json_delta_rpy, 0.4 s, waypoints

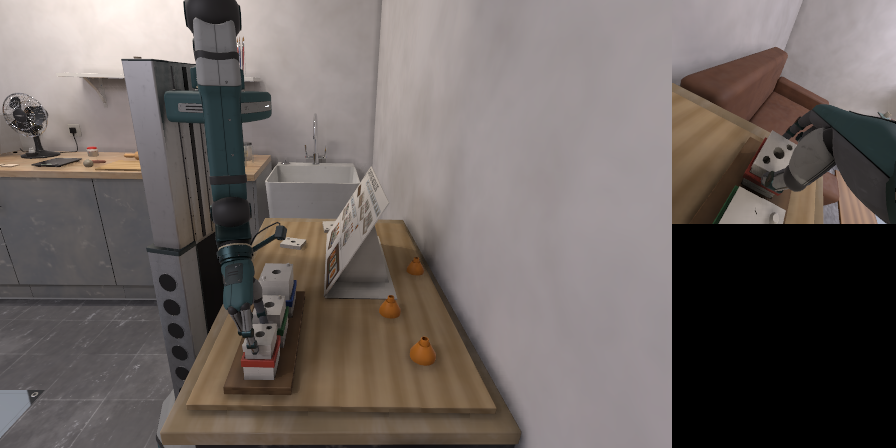R 373 -465 106, 28 4 -96, 18 -98 1, 38, tips 15 12 124, 15 83 125, 6 45 64. Base. Camera 626 -952 528, -21 91 -36, 97 24 2

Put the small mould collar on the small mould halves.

{"arm": {"position": {"x": 0.0, "y": -0.1, "z": -3.1}, "grip": 0.23, "thumb": {"thumb_x": 0.9, "thumb_y": 13.2, "thumb_z": -1.1}, "index": {"index_x": 0.9, "index_y": -12.3, "index_z": -1.0}, "middle": {"middle_x": 0.0, "middle_y": 0.1, "middle_z": 0.0}}}
